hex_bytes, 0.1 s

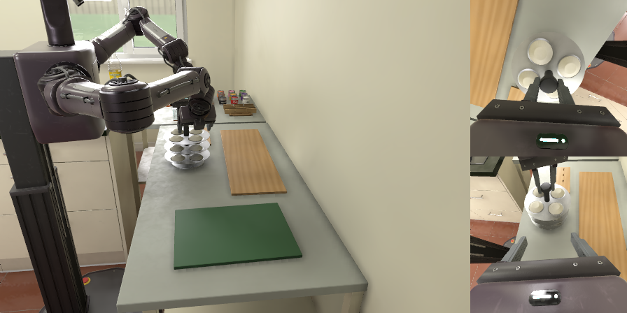R -136 401 1093, -20 71 67, 96 0 29, 90. L -193 448 1284, 0 100 0, -90 -1 -45, 34. Base. Camera 1474, 1 42 91, 100 -1 0

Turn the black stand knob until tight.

8008008008008008002E17FE7FB80280C816A7BC5F800800800
